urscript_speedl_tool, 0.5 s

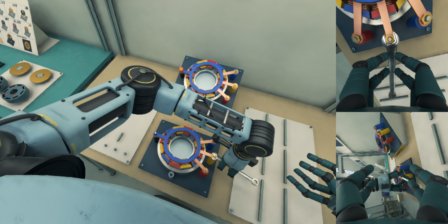R 382 464 110, -54 26 80, 15 97 -22, 69, tips 19 -43 131, 19 43 131, -19 42 131, -19 -42 131. L 211 566 154, 0 100 0, 61 0 79, 9, tips 19 12 131, 19 -13 131, -19 -12 131, -19 12 131. Base. Camera 1529, 0 83 55, 100 0 0

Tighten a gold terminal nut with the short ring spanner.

speedl(in_tool([0.000, 0.000, 0.000, 0.00, 0.00, 0.00]), a=5) # right
rq_move(96) # right
set_thumb([0.000, 0.000, 0.000]) # right
set_index([0.000, 0.000, 0.000]) # right
set_middle([0.000, 0.000, 0.000]) # right
set_ring([0.000, 0.000, 0.000]) # right
speedl(in_tool([0.001, -0.021, 0.000, 0.00, 0.00, 0.40]), a=5) # left
rq_move(255) # left
set_thumb([0.000, 0.000, 0.000]) # left
set_index([0.000, 0.000, 0.000]) # left
set_middle([0.000, 0.000, 0.000]) # left
set_ring([0.000, 0.000, 0.000]) # left
set_base([0.000, 0.000, 0.000])
